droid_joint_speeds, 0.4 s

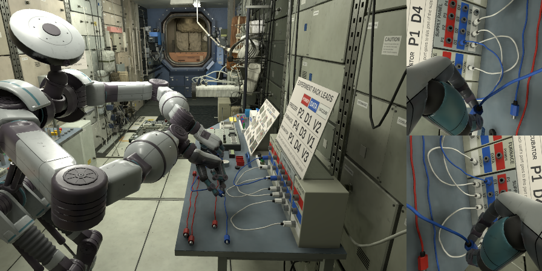R joints 103 42 -85 118 25 -83 29, 755 -130 133, 36 -53 -76, 82 57 -1, 3, tips 20 42 153, 29 74 156, 9 56 79. L joints 113 51 -97 120 29 -75 33, 754 202 139, 36 54 -76, -83 56 1, 4, tips 21 -41 153, 24 -74 155, 9 -56 79. Torso joints 424. Base. Camera 746 -1047 653, -5 95 -32, 100 5 -1

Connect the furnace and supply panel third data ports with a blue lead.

[0.12, 0.07, -0.02, -0.15, 0.26, 0.65, -0.54, 1.00, 0.000, 0.000, 0.000, 0.000, 0.000, 0.000, 0.000, 0.000, 0.000, 0.14, 0.03, -0.05, -0.19, 0.31, 0.72, -0.66, 1.00, 0.000, 0.000, 0.000, 0.000, 0.000, 0.000, 0.000, 0.000, 0.000, 0.001, 0.000, 0.000, 0.000]
